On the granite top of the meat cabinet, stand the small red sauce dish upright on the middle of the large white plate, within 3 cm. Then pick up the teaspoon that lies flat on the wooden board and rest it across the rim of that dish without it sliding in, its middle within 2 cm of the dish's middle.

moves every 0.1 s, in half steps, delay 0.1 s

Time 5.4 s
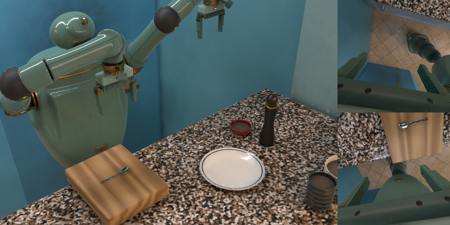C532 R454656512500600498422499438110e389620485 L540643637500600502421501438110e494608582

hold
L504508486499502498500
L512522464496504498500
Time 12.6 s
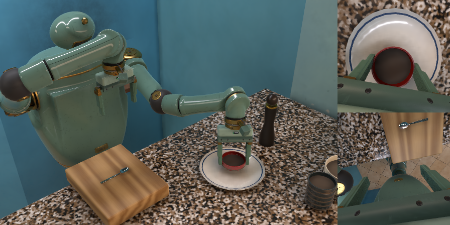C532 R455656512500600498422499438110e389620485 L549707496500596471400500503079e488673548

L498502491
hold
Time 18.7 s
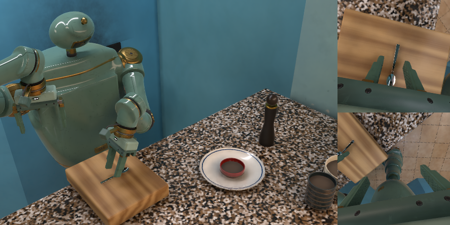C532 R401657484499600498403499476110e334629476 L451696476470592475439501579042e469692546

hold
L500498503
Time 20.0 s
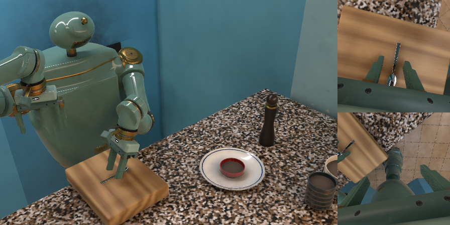C532 R401657484499600498403499476110e334629476 L452697477469592475439501579042e469693546

L498504504500498500500
L499508506500498500492
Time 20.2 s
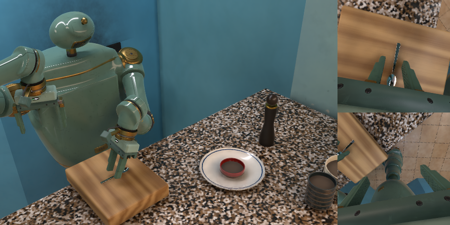C532 R401657484499600498403499476110e334629476 L451697477470592475439501579036e468693546

L501508504
L500508503500500500496
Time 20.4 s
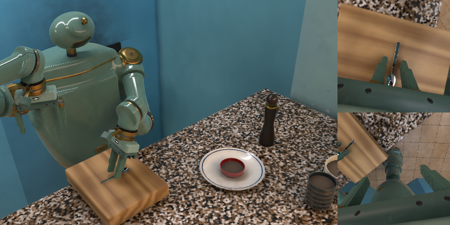C532 R401657484499600498403499476110e334629476 L451698477470592475438501578028e468695547

L498508501
L500508500
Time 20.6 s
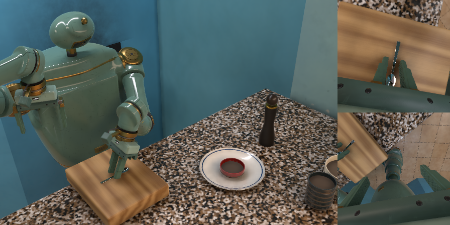C532 R401657484499600498403499476110e334629476 L451699477470592475438501578024e468695547

L500508500
L500508503
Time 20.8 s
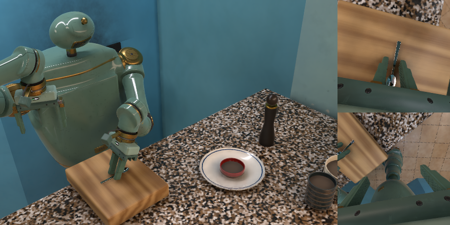C532 R401657484499600498403499476110e334629476 L451700477470592475438501578024e468696547

L500500500
L500500500
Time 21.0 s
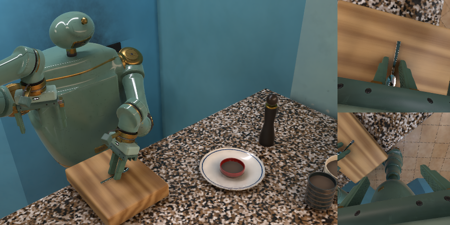C532 R401657484499600498403499476110e334629476 L451700477470592475438501578024e468696547

hold
hold
hold
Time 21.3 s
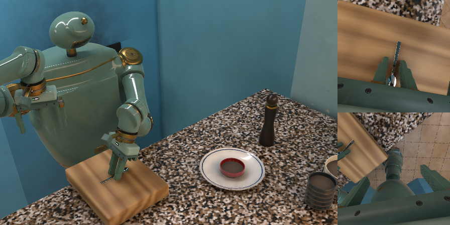C532 R401657484499600498403499476110e334629476 L451700477470592475438501578024e468696547

hold
L500500503500500500476
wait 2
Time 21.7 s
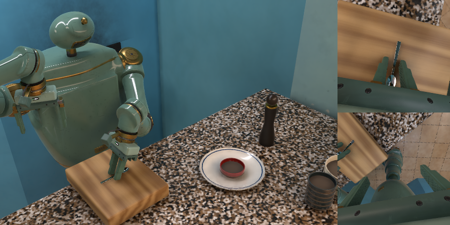C532 R401657484499600498403499476110e334629476 L451700477470592475438501578014e468696547

hold
L500498500
L500492500
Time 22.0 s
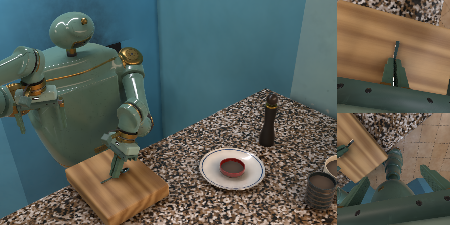C532 R401657484499600498403499476110e334629476 L451700477470592475438501578004e468696547

L500484500
L501470502
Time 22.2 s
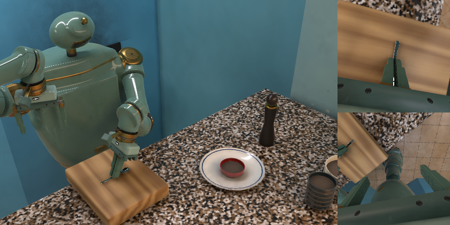C532 R401657484499600498403499476110e334629476 L451699477470592475438501578004e468696547

L501460502
L498470501
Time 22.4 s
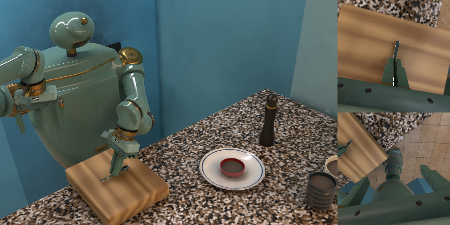C532 R401657484499600498403499476110e334629476 L452696477470592475438501578004e469694546

L498488501
hold
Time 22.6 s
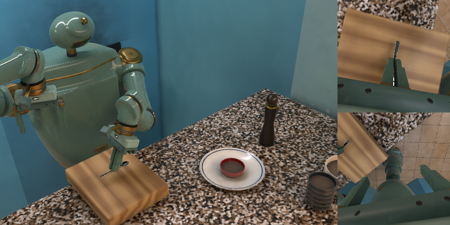C532 R401657484499600498403499476110e334629476 L451693477470592475438501578004e471691546

hold
L527500495500494500500
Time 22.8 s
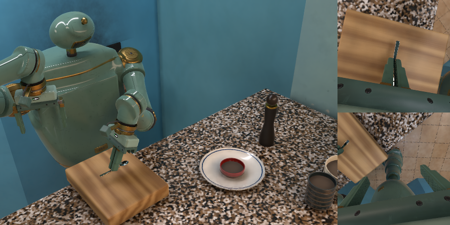C532 R401657484499600498403499476110e334629476 L451693477470592475438501578004e471691546

L556500490500486500500
L582500483500480500500
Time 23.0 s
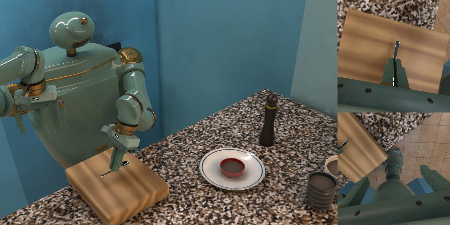C532 R401657484499600498403499476110e334629476 L454693477470592475437501577004e471690546

L603500480499474498500e528484503
L612500482499472498500
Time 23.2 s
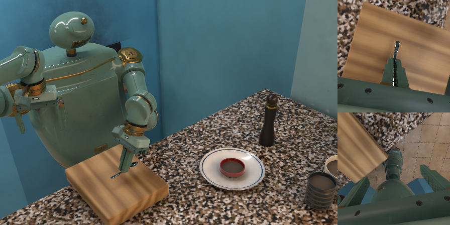C532 R401657484499600498403499476110e334629476 L462693475472592473431500572004e473689546

L615502488499472498500
L611504493499472498500
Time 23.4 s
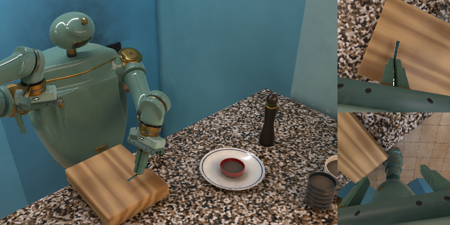C532 R401657484499600498403499476110e334629476 L475693472475592470424501565004e477687546

L612504500499472498500
L613504508499472498500
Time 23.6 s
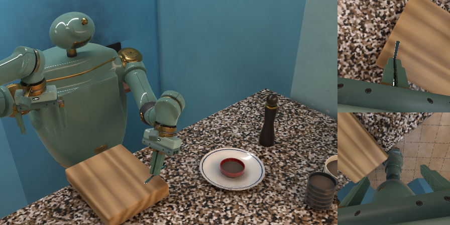C532 R401657484499600498403499476110e334629476 L487693471478592467418500557004e480684546

L612506513499472498500
L611506524499472498500e541488518
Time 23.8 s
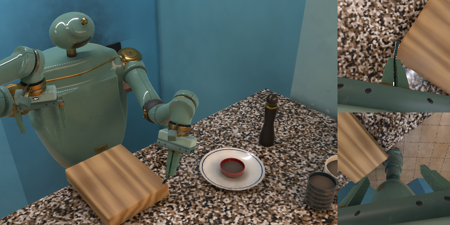C532 R401657484499600498403499476110e334629476 L500694472481592465412500548004e483682547

L609506531500472497500
L605508542500472497500
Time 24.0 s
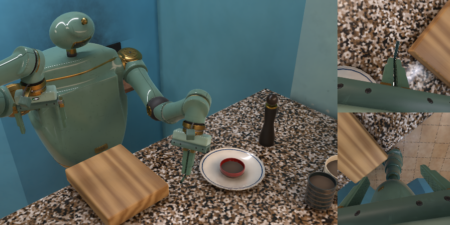C532 R401657483499600498403499476110e334629476 L512695474485592463408501538004e487681549

L601508549500472500500
L595510558500472500500e542514532
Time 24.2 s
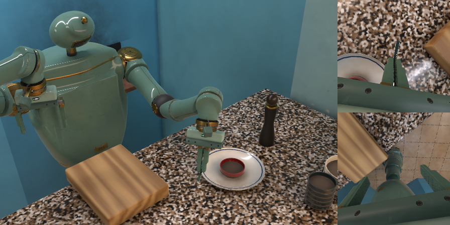C532 R401657484499600498403499476110e334629475 L524696478490592462404501528004e491680551

L588512562500476500500
L573518554500486500500
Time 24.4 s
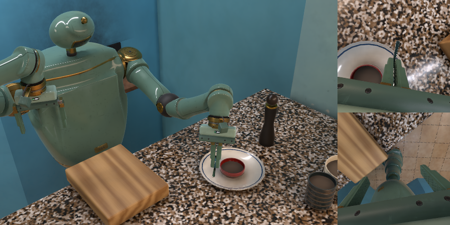C532 R401657484499600498403499476110e334629475 L535697485494592461402501518004e496682555

L553522542
L533522527
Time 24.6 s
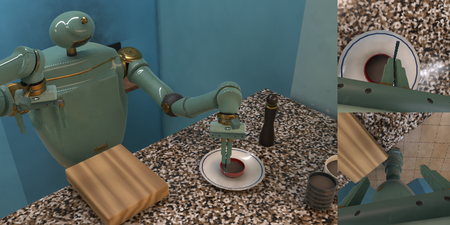C532 R401657484499600498403499476110e334629475 L543699491496592460401500512004e500683558

L518516516
L508508506
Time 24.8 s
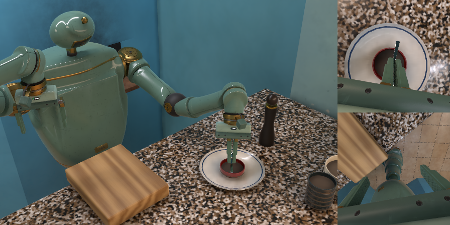C532 R401657484499600498403499476110e334629475 L547701494496592460401500512004e501684560

hold
hold
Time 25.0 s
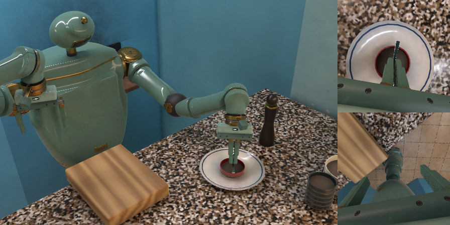C532 R401657484499600498403499476110e334629475 L548703495496592461401501512004e502685560

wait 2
L498498501
hold
L498498501
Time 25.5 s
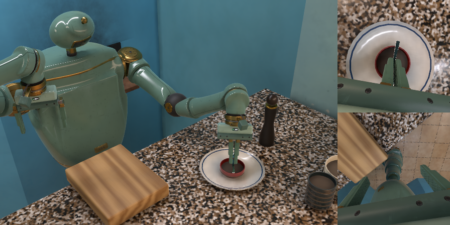C532 R401657484499600498403499476110e334629475 L548702495496592461401501512004e502685560

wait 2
L498500501
L498504501
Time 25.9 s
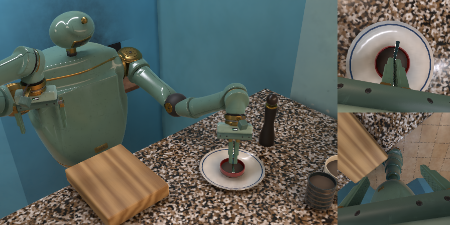C532 R401657484499600498403499476110e334629475 L548702495496592461401501512004e502685560

L498506501
L498508501
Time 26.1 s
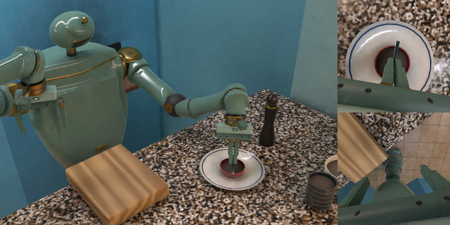C532 R401657484499600498403499476110e334629475 L548703495496592461401501512004e502685560

L498510501
L498510501
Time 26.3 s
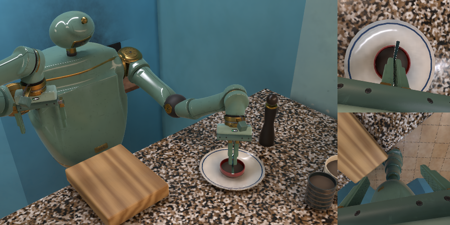C532 R401657484499600498403499476110e334629475 L548704495496592461401501512004e501686560

L498508501
L498508501
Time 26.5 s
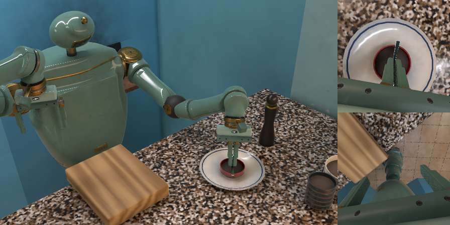C532 R401657484499600498403499476110e334629475 L548705495496592461401501512004e501687560

L498498501
hold
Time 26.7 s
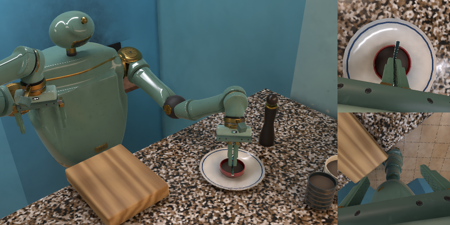C532 R401657484499600498403499476110e334629475 L548705495496592460401501512004e501687560

hold
L500500500
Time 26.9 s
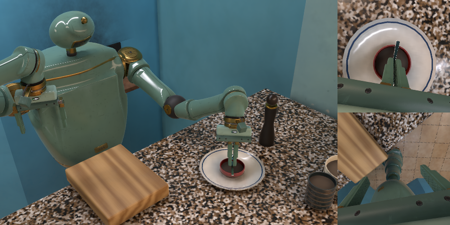C532 R401657484499600498403499476110e334629475 L548705495496592461401501512004e501687560

hold
hold
L500500500502500499528
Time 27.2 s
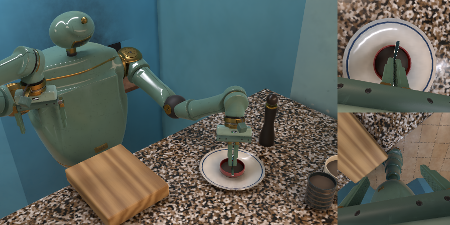C532 R401657484499600498403499476110e334629475 L548705495496592461401501512004e501687560

hold
L498498501
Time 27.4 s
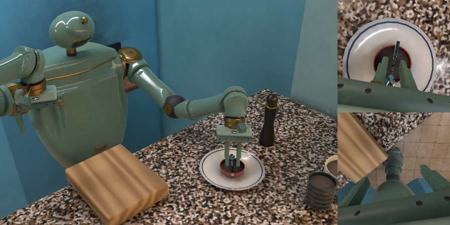C532 R401657484499600498403499476110e334629475 L548705495497592461401501512032e501687560

hold
L498496501
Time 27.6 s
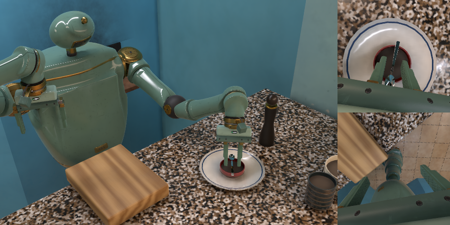C532 R401657484499600498403499476110e334629475 L548705495497592461401501512032e501687560

L501486502
L500470503
